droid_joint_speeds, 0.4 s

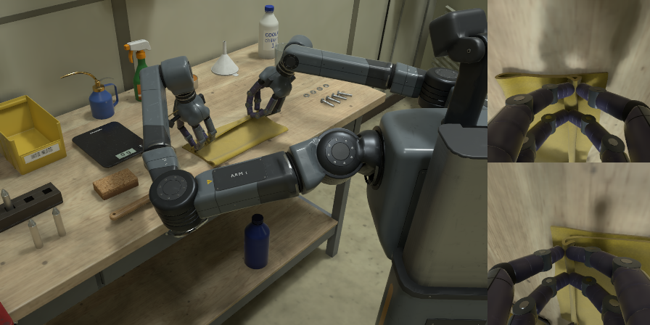R joints 89 -17 -86 57 89 -65 -155, 641 397 947, 10 46 -88, -65 -64 -41, 1, tips 22 -14 173, 22 6 170, -22 6 176, -22 -6 176. L joints -47 69 61 98 -90 95 35, 463 569 936, 18 -18 -97, 71 70 0, 1, tips 22 19 175, 22 -2 174, -22 -7 177, -22 7 177. Torso joints 553. Camera -773 424 1755, 81 1 -59, 2 -100 1

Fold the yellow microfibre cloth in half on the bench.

[0.00, 0.00, 0.00, 0.00, 0.00, 0.00, 0.00, 0.72, 0.000, -0.048, 0.012, 0.000, 0.066, 0.020, 0.000, 0.092, 0.024, 0.000, -0.092, 0.024, 0.00, 0.00, 0.00, 0.00, 0.00, 0.00, 0.00, 0.73, 0.001, 0.028, 0.006, 0.000, -0.062, 0.007, 0.000, -0.063, 0.009, 0.000, 0.064, 0.009, 0.000]
